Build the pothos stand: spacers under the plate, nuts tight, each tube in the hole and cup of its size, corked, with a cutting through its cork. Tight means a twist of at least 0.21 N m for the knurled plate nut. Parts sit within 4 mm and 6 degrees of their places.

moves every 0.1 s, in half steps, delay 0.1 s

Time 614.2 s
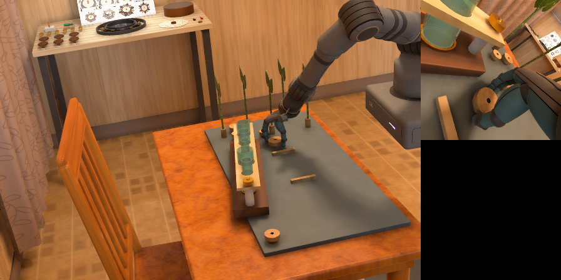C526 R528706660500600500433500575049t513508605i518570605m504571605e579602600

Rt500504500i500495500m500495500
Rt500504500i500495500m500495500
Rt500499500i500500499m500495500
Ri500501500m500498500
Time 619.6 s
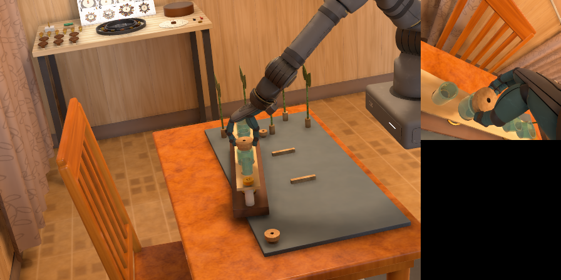C526 R503675599500600500405500532039t512512604i517564605m503563605e589581610

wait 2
R500500500
R498502500498500500500
R498502498
hold
R500500500
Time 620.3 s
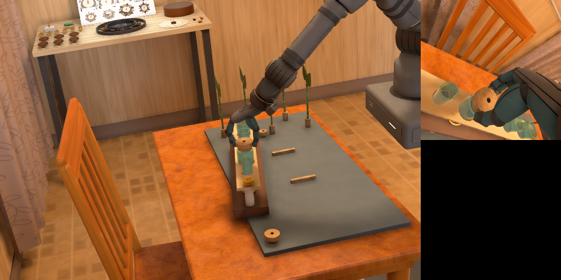C526 R503675598499600500405500532039t512512604i517564605m503563605e589581610

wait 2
R498502502
hold
R498504500
R500504500
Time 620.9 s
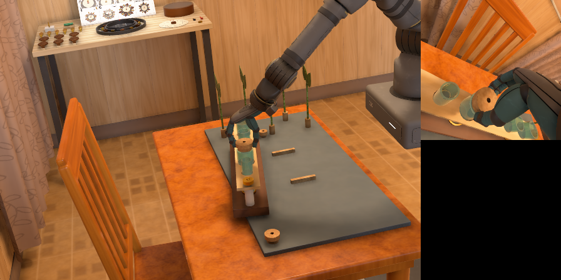C526 R503675598499600500405500532039t512512604i517564605m503563605e589581610

R500506502
R503506504
hold
R501504504
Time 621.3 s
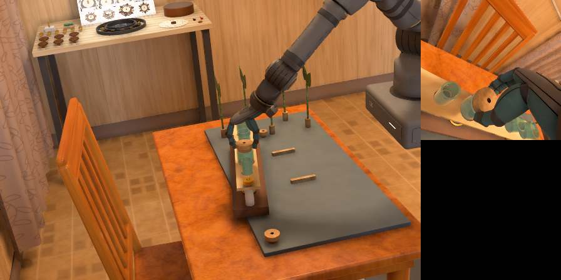C526 R503676598499600500405500532039t512512604i517564605m503563605e589581610

hold
hold
hold
hold
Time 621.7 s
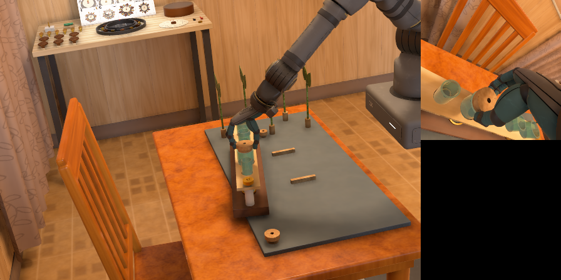C526 R503677599500600500405500532039t513512604i517564605m503563605e589581610

hold
R500500500
R500502500
R500504502
R500504502
R500506502
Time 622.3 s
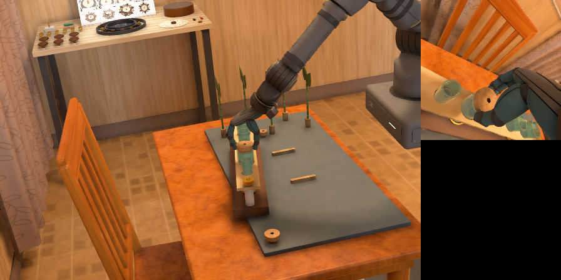C526 R503677598499600500405500532039t513512604i517564605m503563605e588582609

R500506500
R500506500
R500506500
hold
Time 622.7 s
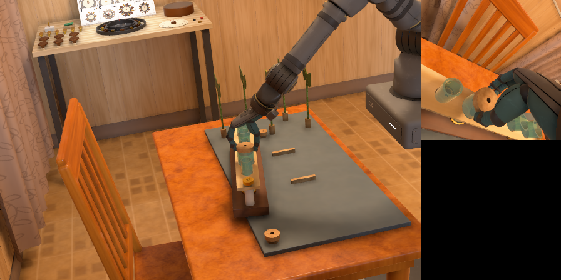C526 R503678598499600500405500532038t513512604i517564605m503563605e588582609

hold
R500504502
hold
hold
hold
hold
R500506502
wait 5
R500504502
R500502502
R500498502
R500494502
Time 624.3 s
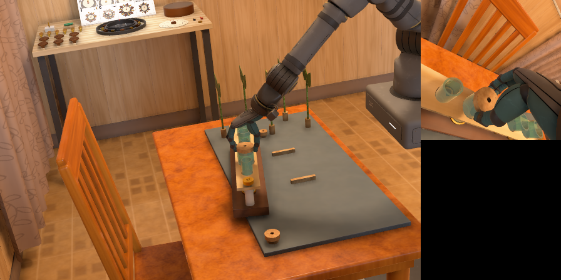C526 R503679598499600500405499532038t513512604i517564605m503563605e588582609

R500492502
hold
R498494500
hold
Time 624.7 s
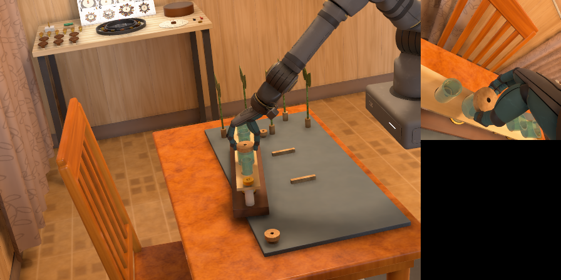C526 R503678598499600500405500532038t513512604i517564605m503563605e588582609

hold
R500498502
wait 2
R500498502t500516498i500490499m500495499
R500496500t501521496i500486497m500494498
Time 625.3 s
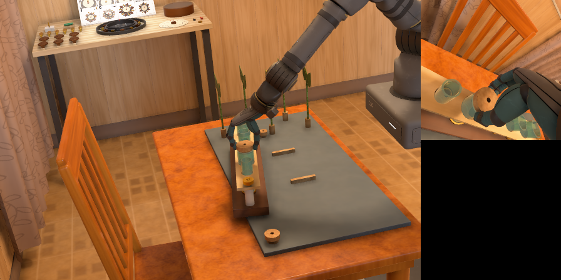C526 R503677598499600500405500532038t513512604i517564605m503563605e588582610

R500492500m500493498
R500488502t502522495i500485496
R498488502i500485497
R499490504
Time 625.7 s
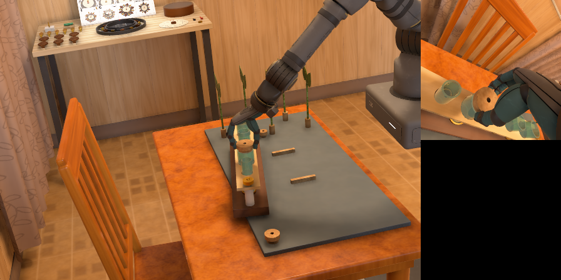C526 R503676598499600500405500532037t512513604i518563605m503563605e589581610

hold
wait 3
R498500500
R498502500
R498504500
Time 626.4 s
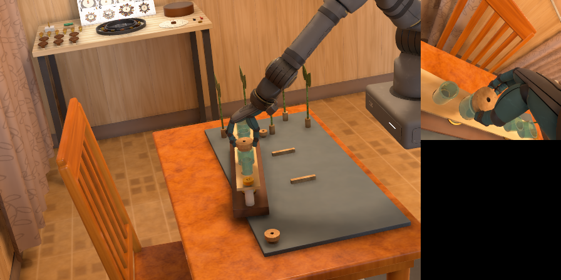C526 R503675599499600500405500532037t512513604i519564605m503563605e589581611

R500506500
R500506500
R500508500
hold
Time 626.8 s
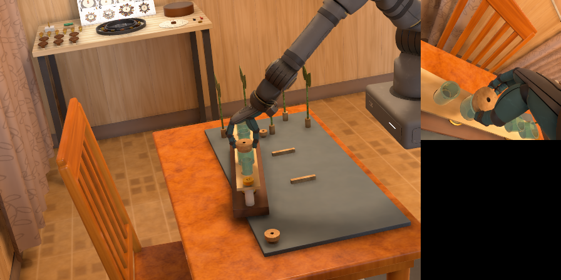C526 R503676598499600500405500532037t512513604i519564605m503563605e589581610

R500508502
R500506502
R500506502
hold
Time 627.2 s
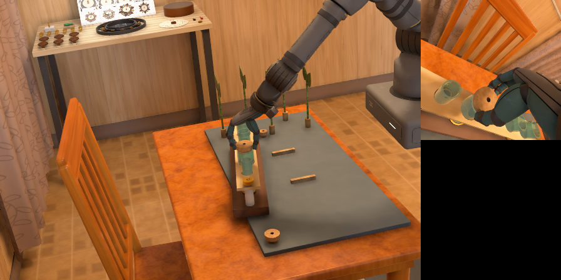C526 R503677598499600500405500532037t512513604i519564605m503563605e588582610

Rt503521495i498484496
hold
hold
hold
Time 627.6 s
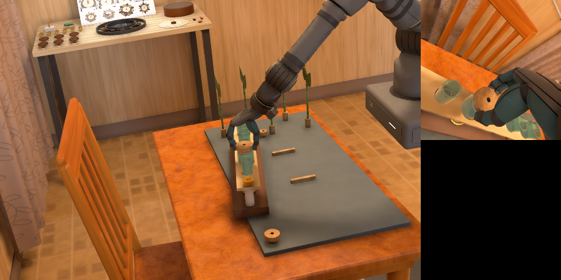C526 R503677598499600500405500532037t513513604i518564605m503562605e588582610

R500502502
R500504502
R500506502
R498506500
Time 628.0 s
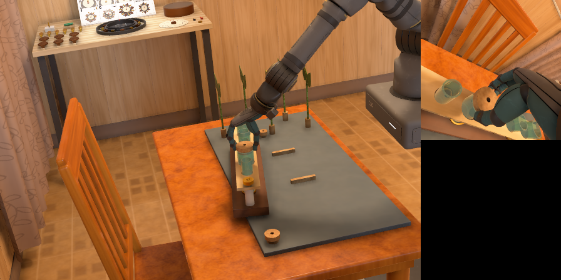C526 R503678598499600500405500532037t513513604i518564605m503562605e588582610

R498506500
R500506502
R501506504
R500508502
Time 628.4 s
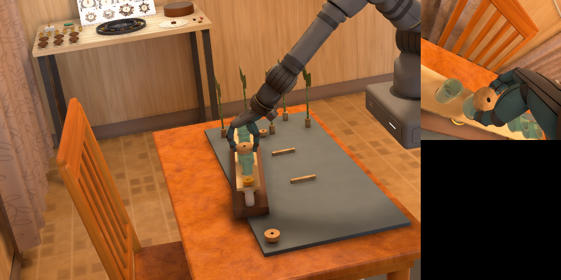C526 R503678598499600500405500532037t513513604i518564605m503562605e588582609

R500510502
R500512502e500506492
R500512502e500508490
R500512502
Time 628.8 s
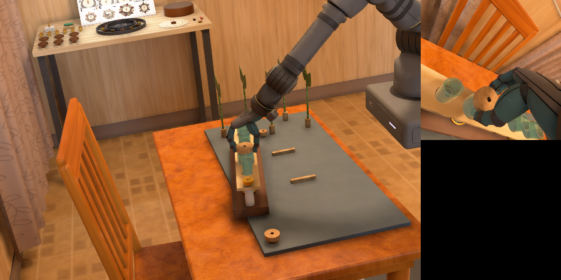C526 R503679598499600499405499532034t513515604i518562605m503561604e588583609

R500510502t501521496m501494499
hold
hold
Rt501511499i499493499m500497500
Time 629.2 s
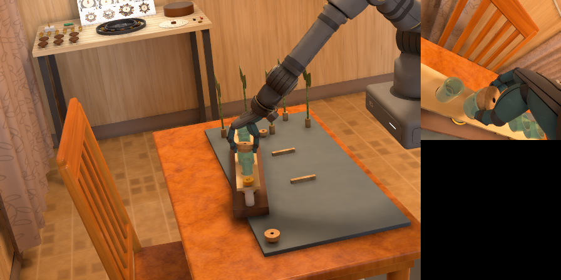C526 R503679598499600499405499532034t513515604i518562605m503560604e588583608

Rt500500499i500500501m499500500
Rt500499500i500501500m500501500
Rt500499500i500501500m500502500
Rt500499500i500501500m500502500
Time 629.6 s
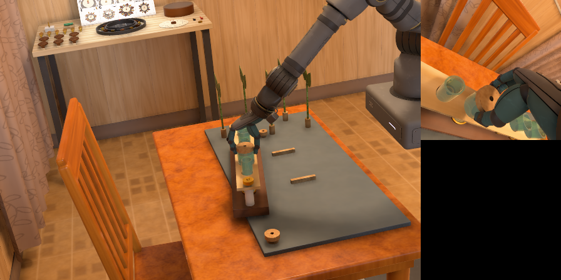C526 R503681599499600500405500532038t512512604i518564605m503562605e588584608

Rt501498500i500502500m500503500
Rt501492500i500509500m500509500
Rt501492500i500510500m500511500
Rt500494500i500507500
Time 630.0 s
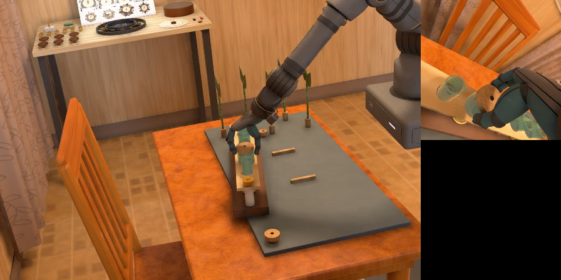C526 R503681598500600500405500532049t513507604i518570605m503568605e588584608

Rt500498500m501504500
hold
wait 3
R500496500
R500494500
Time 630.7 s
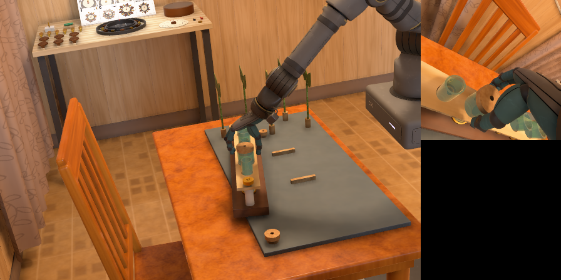C526 R503681598499600500405500532057t513504604i518574605m504574605e588584608

R500488500
R500484502
R500480502
R500478502
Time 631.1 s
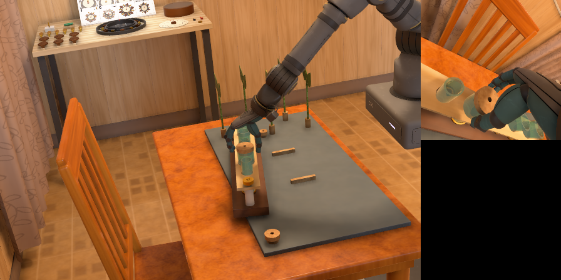C526 R503679598499600500405500532057t513504604i518574605m504574605e588583608

R498482502
R498486502
hold
hold
